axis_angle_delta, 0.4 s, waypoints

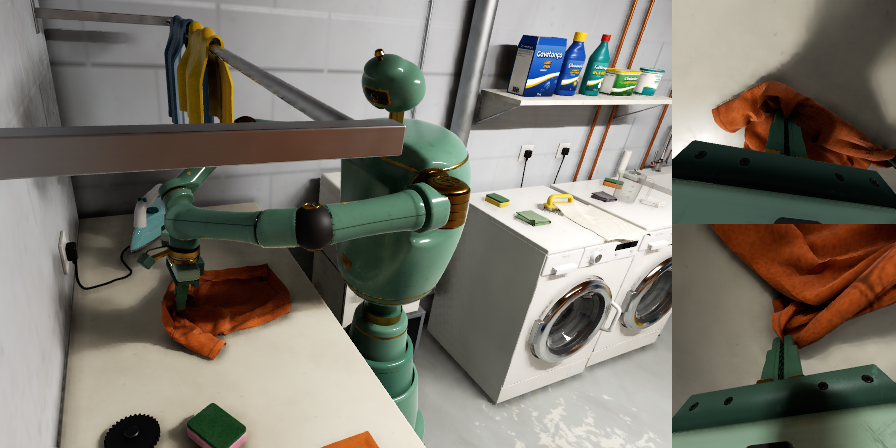R 574 -210 933, 0 0 -100, 56 83 0, 3. L 609 57 982, 12 0 -99, 10 -99 1, 3. Base. Camera 686 967 1638, -41 -80 -44, -91 41 9

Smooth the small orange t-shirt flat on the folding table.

right position: 0.3 0.0 0.6; rotation: -0.49 0.06 0.87 0.1; gripper: 0.1
left position: 3.9 0.5 -0.2; rotation: 0.00 -1.00 0.00 9.2; gripper: 0.4
base: 0.0 0.0 0.0
